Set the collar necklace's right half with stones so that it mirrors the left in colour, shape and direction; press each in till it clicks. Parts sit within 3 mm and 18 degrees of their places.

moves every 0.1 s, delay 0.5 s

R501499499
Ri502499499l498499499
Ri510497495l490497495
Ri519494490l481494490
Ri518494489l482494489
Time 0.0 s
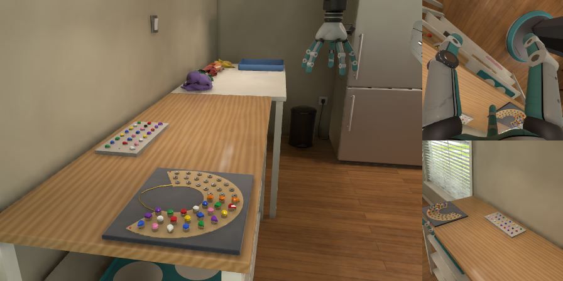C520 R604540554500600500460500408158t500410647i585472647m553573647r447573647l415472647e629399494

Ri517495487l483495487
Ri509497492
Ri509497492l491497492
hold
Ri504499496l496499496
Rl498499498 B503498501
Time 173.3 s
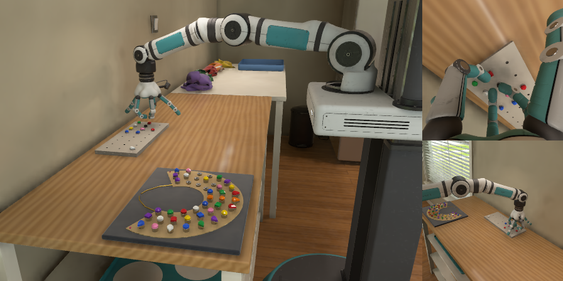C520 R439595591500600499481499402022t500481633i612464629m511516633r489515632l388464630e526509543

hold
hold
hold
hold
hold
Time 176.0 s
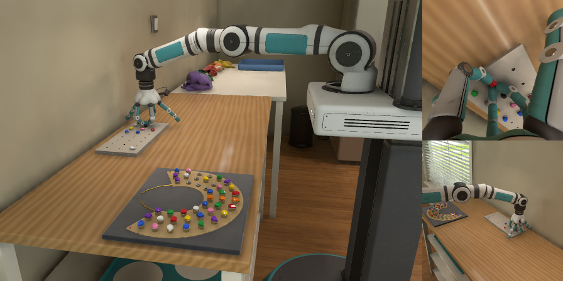C520 R438603591501600500480500402011t500487632i612464629m508511632r492511632l390464632e525516543

R502486500t500510492i494502504m494491493l501501501
R501484500i494502504r506492493l504501502
R501488499i493502504
Ri493502504m494492493l502501501
Rt500510493i494502504r505492494l504501502
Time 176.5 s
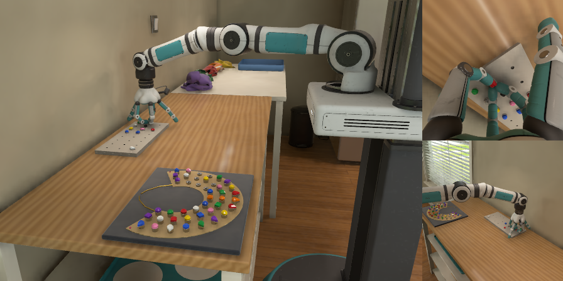C520 R438600591501600500480500402011t500487632i603466637m508511632r492511632l399467639e525514543

Rt500509493i495502503m495492493r505493494l505502503
R502498499
R504495494i499500500l504501502
R506492487500501501500i499500500
R511491477500502500500t500508494m495493494
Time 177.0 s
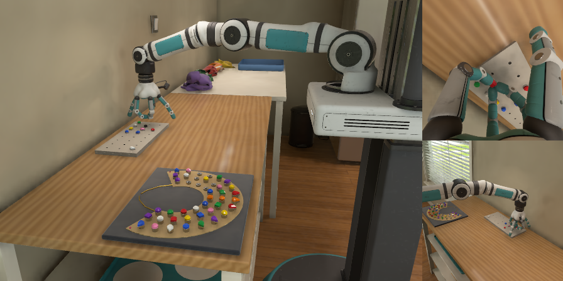C520 R438596591501600500480500402011t500487632i594469643m508511632r492511632l403468641e526512543

R515492469500502500500i499501500l502501500
R517493461500502500500
R520493453
R523494447500502500500
R526494443499503500500
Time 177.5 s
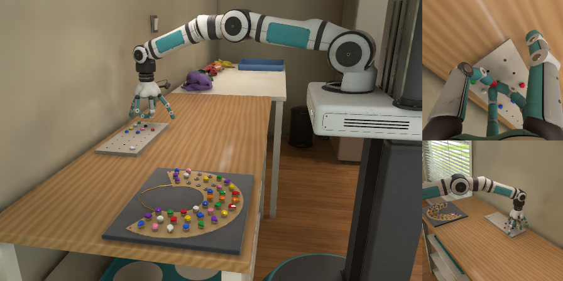C520 R440594587500600500479500402011t500487632i590471645m508511632r492511632l409470645e526505542

R527495441
R526496440500502499500
R526497440500502499500
R526497440499502499500
R527498441499503500500
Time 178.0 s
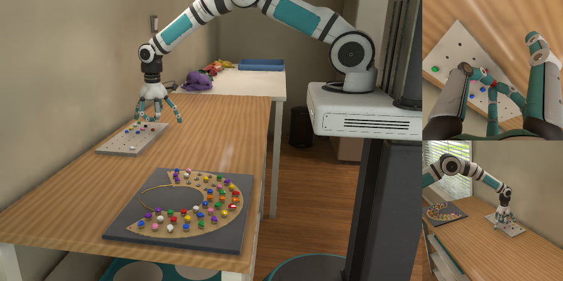C520 R451591560499600500474500403011t500487632i589471645m508511632r492511632l411471645e533475528

R527499441499503500500
R526499441499502499500
R526500441499502499500
R526501441499502500500
R526502441499502500500
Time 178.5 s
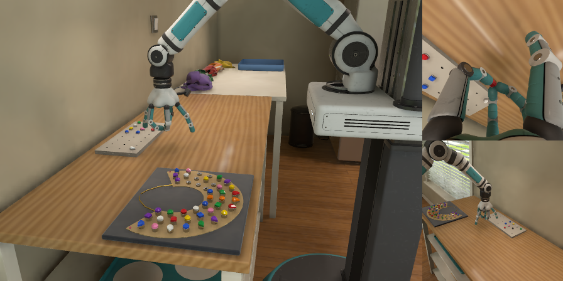C520 R465590527500600500470500405011t500487632i589471645m508511632r492511632l411471645e541460512

R526502441500502500500
R526503441500503500500
R526504444499503499500
R522505452499502499500
R517505463499502500500
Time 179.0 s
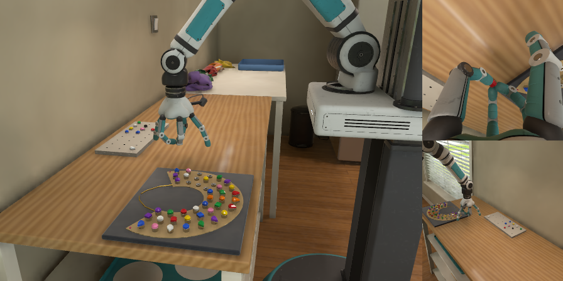C520 R477590498500600500467500406010t500487632i589471645m508511632r492511632l411471645e546453501

R511506476
R506505488
R503503495
R502501498
hold
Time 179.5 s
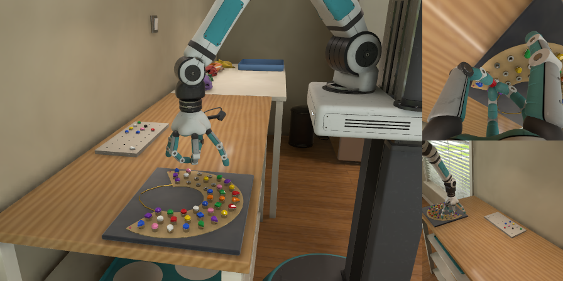C520 R490593467500600501462501408010t500487632i589471645m508511632r492511632l411471645e552451485

hold
hold
hold
hold
hold
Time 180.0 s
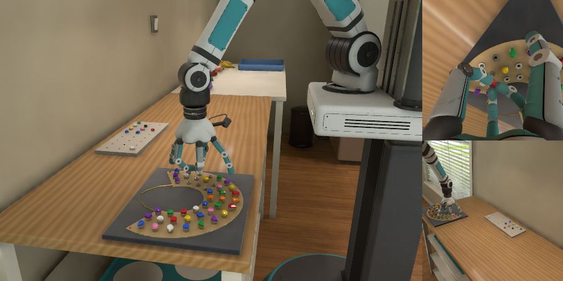C520 R492595463500600500462500408010t500487632i589471645m508511632r492511632l411471645e551452483

hold
hold
hold
R501499501
R501499502
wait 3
R501506500t500507495m496495495r504495495l500500501
R501512500t500505496m496496496r503496496
R501512501t500504497m497497497r503497497
R500508501t500503498m498498498r502497498
R501505501t500502498r502498498
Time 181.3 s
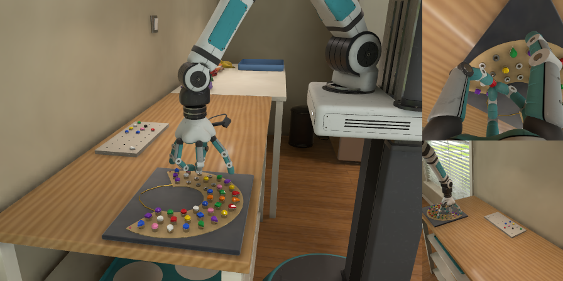C520 R492595463500600500462500408010t500487632i589471645m508511632r492511632l411471645e551452483

R501504501i502499499l498499499
R502504501t500502499i504498498m499499499l496499498
R501505500i505498498r501498499l495498497
R501506501i506498497l494498497
R502507501t500502499i507498497r501499499l493498496
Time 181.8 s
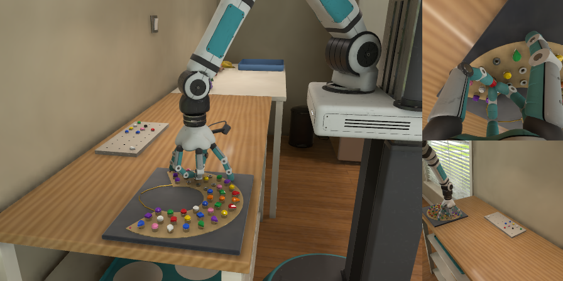C520 R492600463500600500462500408011t500487632i589471645m508511632r492511632l411471645e548454482

Ri507498496
Ri508498496l492498496
R502503501i508498495m499499499r500499500l493498496
R502499501
R501495501i505499497
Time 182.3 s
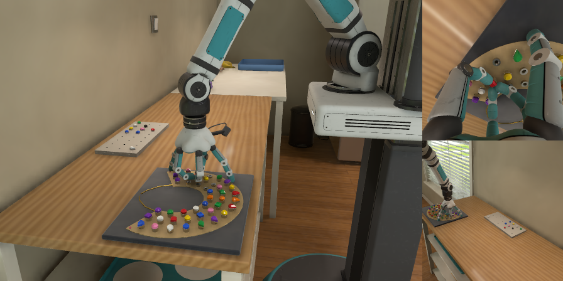C520 R492601463500600500461500408011t500487632i591470644m508511632r492511632l409470644e547455482

R501492501
R501490501r501498499l499500499
R501490501m499498499
R501492501i500499500
R501495501t500500501i512496490m500500501r500500501l488496490
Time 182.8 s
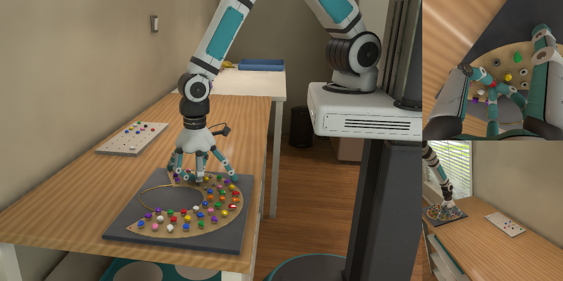C520 R492601463501600500462500408011t500486632i599468640m508512632r492511632l400468640e547455482

Rt500504501m498498501r502497501
Rm498497501r503497501
Rt500505500m497496500r503496500
Rt500505500m496496500r504495501l498499499
Rm495495501r505495501 B500499500
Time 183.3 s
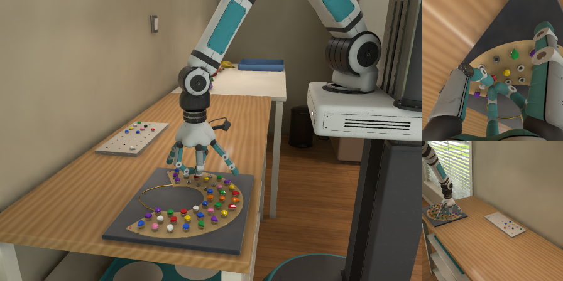C520 R492597463500600500462500408008t500488632i602467638m507510631r493510632l399467638e550453483

Rt500502499i499500501m497498498r503498497l501500501 B500492500
Rt500504497i497501503m496497496r505497496l504501503 B500479500
Ri495501504r505497496l504502504 B500464500
Ri494502505l506502505 B500451500
Ri494502505l506502505 B500444501
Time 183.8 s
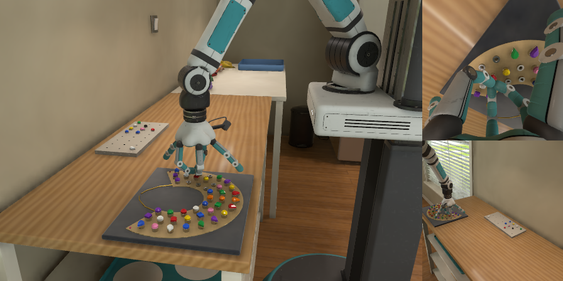C520 R492597463500600500462500408000t500494633i613464629m506507634r494506635l387463628e550453483

B500442501
Ri495501503l504501503 B499444500
Ri497501502l503501502 B499451500
Ri498501502l503501502 B500462500
B500476500
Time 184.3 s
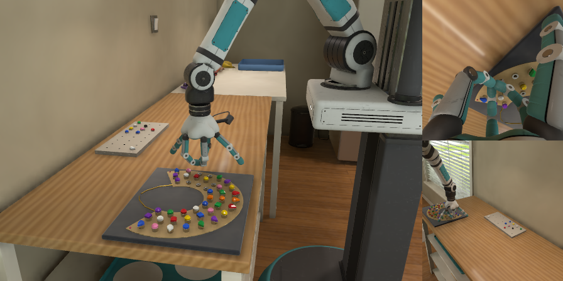C520 R496597483500600500462500408000t500494633i607465634m506506634r494505635l394466635e554453503

hold
hold
hold
hold
hold
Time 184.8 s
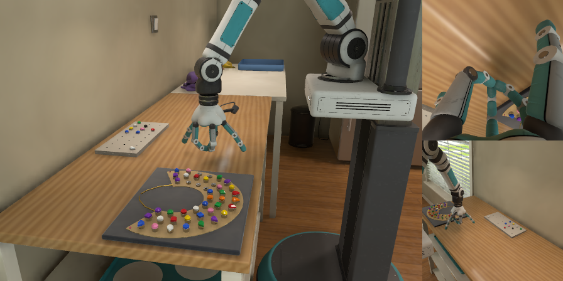C520 R500597505500600500462500408000t500494633i603467637m506506634r494505635l398467638e558453523

hold
hold
R501499500
hold
hold
